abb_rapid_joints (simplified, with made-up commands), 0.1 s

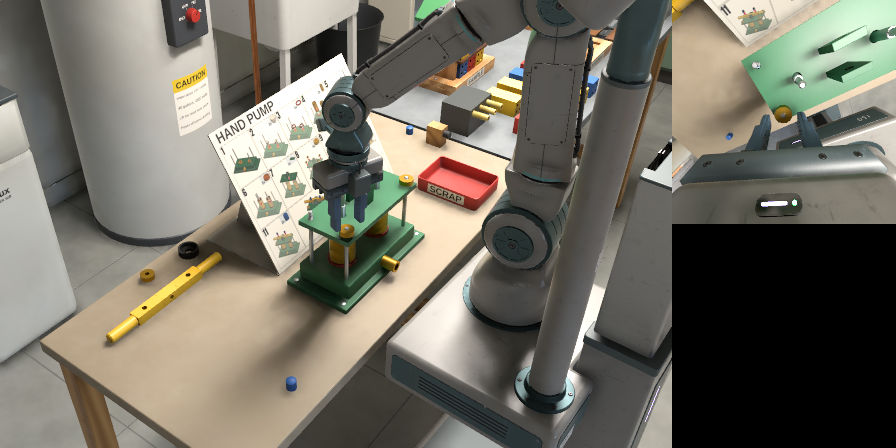R joints -8 -4 14 137 1 47 41, 331 113 184, 0 0 -100, -33 -94 0, 38. Torso joints 505. Base. Camera -292 920 965, 49 -62 -61, -78 -63 0
MoveAbsJ [-8.2,-4.1,14.1,136.7,1.1,47.3,40.8], v10, fine, tool0;
g_MoveTo 37.6;
Set_torso [504.7];
Set_base [0.0,0.0,0.0];

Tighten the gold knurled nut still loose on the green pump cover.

MoveAbsJ [-8.4,-3.3,13.9,137.8,1.1,45.0,36.8], v80, fine, tool0;
Set_base [0.1,0.0,0.0];
